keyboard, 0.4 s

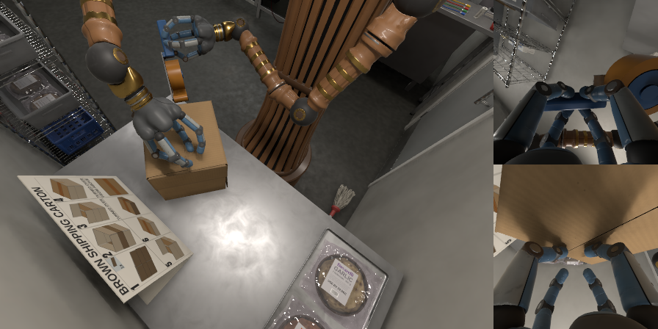R -119 579 314, 52 79 -32, 85 -43 31, 50, tips 0 -34 178, 36 0 179, 0 36 179, -36 0 179. L -245 555 770, -94 4 -34, 15 95 -29, 25, tips 0 24 175, 20 3 175, -5 -21 175, -22 -3 175. Base. Camera 1700, 8 89 44, 100 -9 0

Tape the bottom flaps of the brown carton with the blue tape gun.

R> z12 index 0 0 -1 L> f2 s1 k1 x15 thumb -1 -1 0 index 1 0 1 ring 1 -1 0
